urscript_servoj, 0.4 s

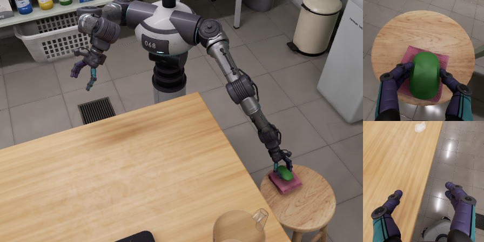R joints 114 5 99 56 -117 -101 160, 473 -71 971, 60 -29 -74, -44 -90 0, 65, tips 0 -38 96, 8 38 97, -8 38 97. L joints 67 44 -15 56 -16 23 143, 223 587 511, 30 60 -75, 89 -45 -1, 38, tips 0 28 96, 8 -20 97, -8 -22 97. Torso joints 125. Camera 1157 544 1784, -61 -25 -75, -39 92 0
servoj([1.9980, 0.0786, 1.7244, 0.9813, -2.0398, -1.7653, 2.7907]) # right
rq_move(56) # right
set_thumb([0.000, -0.038, 0.096]) # right
set_index([0.008, 0.038, 0.097]) # right
set_middle([-0.008, 0.038, 0.097]) # right
servoj([1.1766, 0.7600, -0.2603, 0.9861, -0.2749, 0.3933, 2.4948]) # left
rq_move(139) # left
set_thumb([0.000, 0.028, 0.096]) # left
set_index([0.008, -0.020, 0.097]) # left
set_middle([-0.008, -0.022, 0.097]) # left
set_torso([0.125])

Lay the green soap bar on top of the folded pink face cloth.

servoj([1.9972, 0.0797, 1.7243, 0.9831, -2.0399, -1.7651, 2.7915]) # right
rq_move(55) # right
servoj([1.0480, 0.7586, -0.1816, 0.8378, -0.2793, 0.3360, 2.5242]) # left
rq_move(185) # left
set_thumb([0.000, 0.012, 0.093]) # left
set_index([0.008, -0.009, 0.094]) # left
set_middle([-0.008, -0.008, 0.094]) # left
